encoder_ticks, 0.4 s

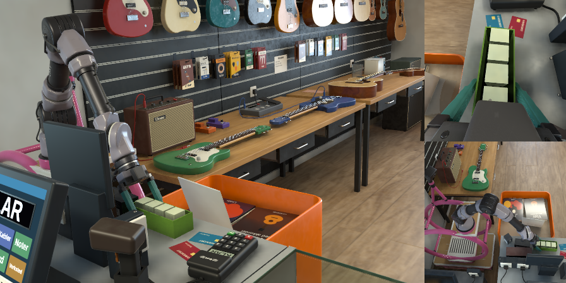R joints 22 39 8 107 48 4 -63, 886 -255 1002, 54 -3 -84, -5 -100 0, 80. Camera 1819 -1070 1540, -62 73 -27, 77 63 -6
2301,2492,2142,3265,2591,2092,1331,80

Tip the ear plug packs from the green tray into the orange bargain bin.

2302,2493,2143,3265,2590,2092,1331,77
